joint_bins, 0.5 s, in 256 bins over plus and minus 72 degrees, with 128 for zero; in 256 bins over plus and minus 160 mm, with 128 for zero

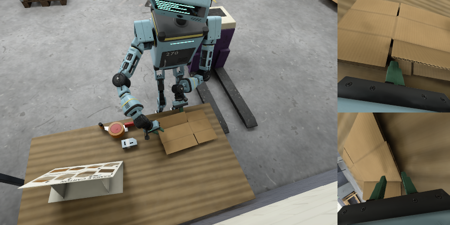R joints 76 42 -64 64 100 -68 16, 584 -271 41, 8 56 -82, -11 -82 -57, 40. L joints 47 -3 -64 90 -18 -86 67, 480 -61 18, 69 3 -72, 6 -100 1, 0. Torso joints 456. Base. Camera 1080 -409 1115, -50 19 -84, 28 96 5

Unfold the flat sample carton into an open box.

135 132 130 143 126 122 144 90 128 128 128 128 128 128 128 1 128 128 128 128
